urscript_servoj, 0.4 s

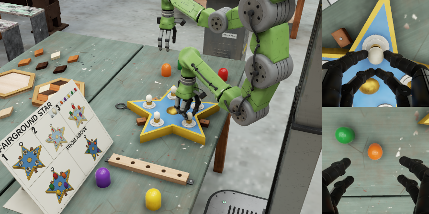R joints 22 19 34 53 130 135 18, 559 -388 176, 0 0 -100, 0 100 0, 82, tips 18 -49 147, 18 49 147, -18 49 147, -18 -49 147. L joints -34 -15 18 104 129 136 44, 334 27 85, 0 0 -100, 48 88 0, 23, tips 19 19 147, 18 -19 147, -18 -7 147, -18 7 147. Torso joints 824. Base. Camera 30 1187 941, 28 -77 -57, -94 -34 0
servoj([0.3787, 0.3315, 0.5904, 0.9310, 2.2648, 2.3537, 0.3149]) # right
rq_move(90) # right
set_thumb([0.018, -0.049, 0.147]) # right
set_index([0.018, 0.049, 0.147]) # right
set_middle([-0.018, 0.049, 0.147]) # right
set_ring([-0.018, -0.049, 0.147]) # right
servoj([-0.5922, -0.2602, 0.3082, 1.8218, 2.2500, 2.3765, 0.7749]) # left
rq_move(209) # left
set_thumb([0.019, 0.019, 0.147]) # left
set_index([0.018, -0.019, 0.147]) # left
set_middle([-0.018, -0.007, 0.147]) # left
set_ring([-0.018, 0.007, 0.147]) # left
set_torso([0.824])
set_base([0.000, 0.000, 0.0000])

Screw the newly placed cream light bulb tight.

rq_move(89) # right
servoj([-0.6225, -0.2917, 0.3659, 1.7873, 2.2563, 2.3674, 0.2958]) # left
rq_move(245) # left
set_thumb([0.019, 0.004, 0.141]) # left
set_index([0.018, 0.002, 0.139]) # left
set_middle([-0.018, 0.012, 0.136]) # left
set_ring([-0.018, -0.012, 0.136]) # left
set_base([0.000, 0.000, -0.0001])
